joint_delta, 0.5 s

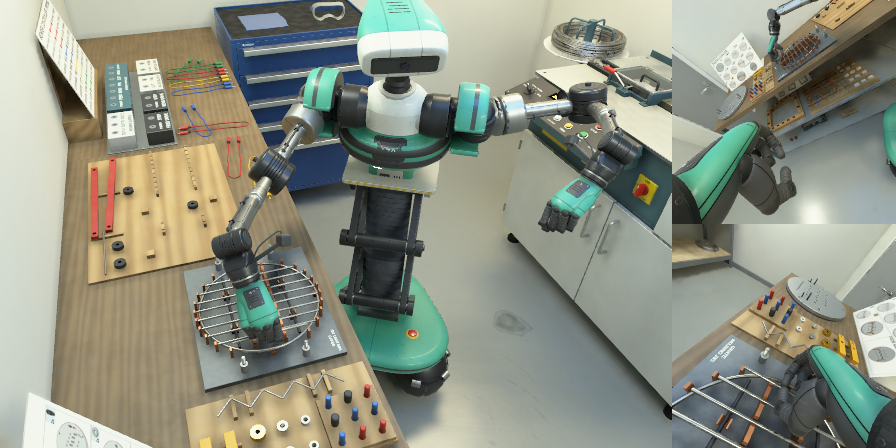R joints 82 13 -34 34 62 -73 -23, 719 -147 45, -13 17 -98, 84 54 -2, 0, tips 18 38 106, 19 53 108, 7 44 67, -10 41 59, -21 40 54. L joints 74 112 -55 112 129 -71 -46, 371 420 163, 1 0 -100, -68 73 -1, 5, tips 18 -32 106, 18 -61 108, 6 -44 74, -10 -41 66, -22 -39 59. Torso joints 219. Base. Camera 1446 130 965, -76 -16 -63, -22 98 1

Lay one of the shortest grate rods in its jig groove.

R508479503442504522458500t500502499i500498498m500500500r500500500l501500500 L500500499500500500499501t500501500i500501500m500500500r500500500l500500499 B500500500
